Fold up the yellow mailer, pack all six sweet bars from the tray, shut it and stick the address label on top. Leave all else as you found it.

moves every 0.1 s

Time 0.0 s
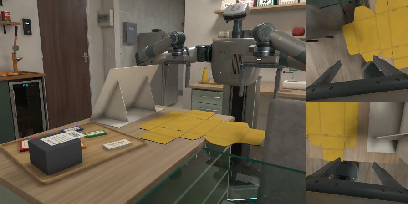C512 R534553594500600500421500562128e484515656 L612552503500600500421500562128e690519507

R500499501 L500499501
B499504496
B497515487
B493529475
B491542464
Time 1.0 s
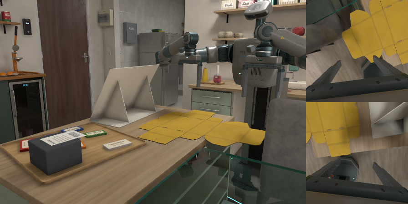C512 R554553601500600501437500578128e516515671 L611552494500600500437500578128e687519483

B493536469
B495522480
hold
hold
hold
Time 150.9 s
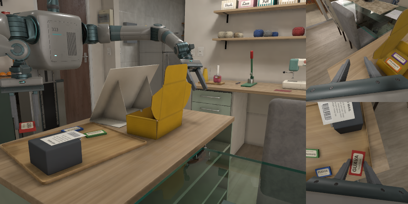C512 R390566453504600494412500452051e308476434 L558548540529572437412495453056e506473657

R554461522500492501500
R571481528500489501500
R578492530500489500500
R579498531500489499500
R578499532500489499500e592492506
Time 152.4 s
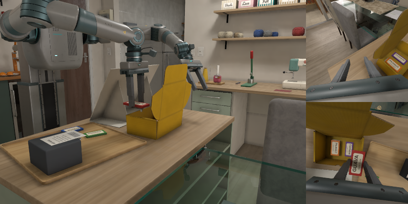C512 R484557491504600497444499417051e409470458 L559548540529572437412495453056e506473657

R547519517
R523509508499499498500
hold
hold
hold
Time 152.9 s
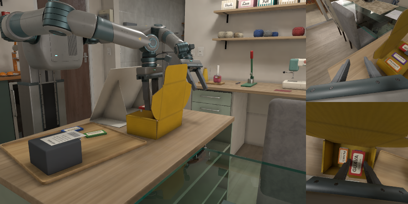C512 R499562497506600496447500415051e418475467 L559548540529571436412495453056e506473658

R499500499
hold
R499500499
R498500498
hold
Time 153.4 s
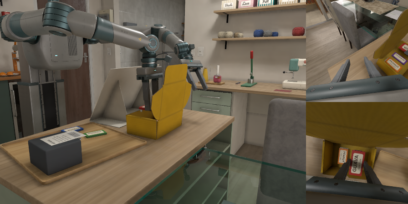C512 R500563497506600496447500415051e419475467 L559549541529571436412495453056e506473658

R498499499
hold
hold
R498525500
R498549499e507532508
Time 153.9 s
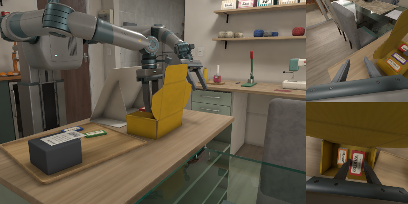C512 R499567497506600496447500416051e419476467 L559548541529571436412495453056e506473658

R497563499e506541509
R499553499e506534510
R498533500
R498514500
hold
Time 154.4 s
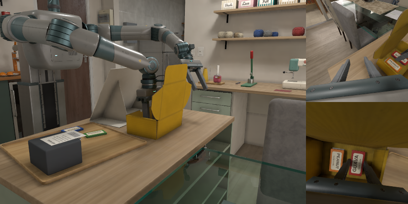C512 R499584496506600496447500416051e420488470 L559548540529571436412495453056e506473658

R498501500
hold
R499501500500500500514
R499501500500500500513
hold
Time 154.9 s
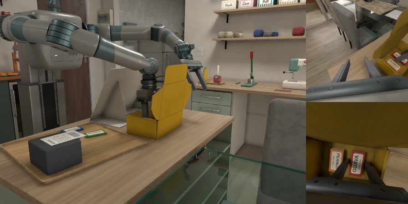C512 R499585496506600496446500416064e420488470 L559549540529571436412495453056e506473657

hold
R498494500
R498471500
R497445499e497468493
R492427495e491457486
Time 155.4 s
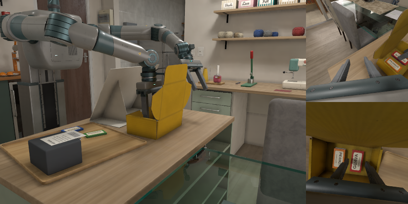C512 R499574496506600496447500416064e419483468 L559548540529571436412495453056e506473658

R481428490500502500500e483455481
R462448479500504500500
R445470469500506501500
R432488464501507501500
R426496466501507501500e440492457
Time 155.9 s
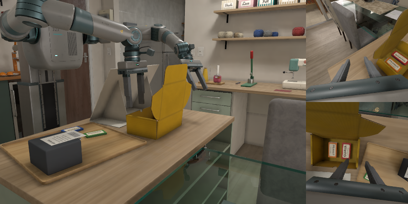C512 R480556485506600495441500419064e404469453 L559548540529571436412495453056e506473657

R422500477501506501500
R420500490500505501500
R420500505500504501500
R420500516500503501500e453498480
R422501524501503501500e459498485
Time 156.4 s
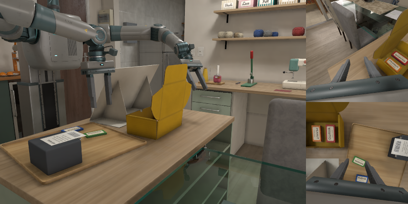C512 R446556483506600495436500424064e378467439 L559548540529571436412495453056e506473658

R423502528
R424508529501502501500
R429518527
R447539520
R468555512e499536498
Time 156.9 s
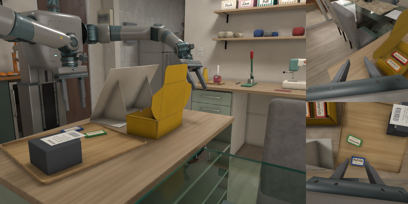C512 R418565494506600495434500425064e363471433 L558548540529571436412495453056e506473657

R486546506500501501500
R495524502
R498506501
hold
hold
